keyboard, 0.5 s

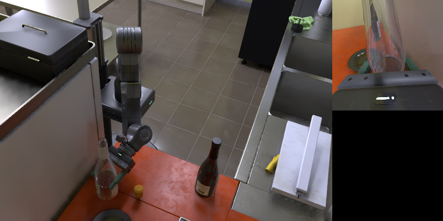R -166 1011 710, -56 34 -75, -80 0 60, 79. Camera 1106, 4 68 74, 100 -7 0

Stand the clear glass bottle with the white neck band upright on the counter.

> f1 z31
